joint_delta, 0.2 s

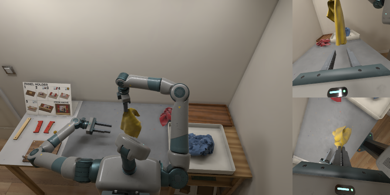R joints 130 5 -100 88 -50 86 -33, 501 82 380, 0 0 -100, -94 -35 0, 4. L joints 34 64 -45 102 -32 61 -88, 514 225 132, -1 -98 -18, -100 1 0, 46. Torso joints 652. Base. Camera -355 -85 1349, 71 2 -70, 5 -100 2

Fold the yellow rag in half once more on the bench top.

R500500500500500500500496 L538469487495478503537500 B500500500
